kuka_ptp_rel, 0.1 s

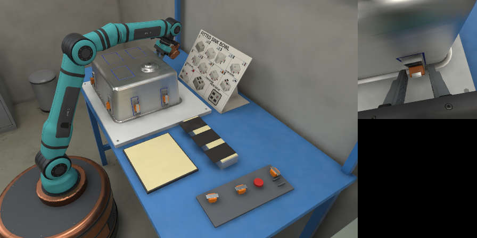R joints 1 23 76 7 111 14, 776 8 68, -49 12 -86, 24 97 0, 37. Base. Camera -126 -1105 794, 55 56 -63, 71 -70 0

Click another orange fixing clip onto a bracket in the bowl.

PTP_REL {A1 0.00, A2 0.06, A3 -0.11, A4 0.00, A5 0.04, A6 0.01}
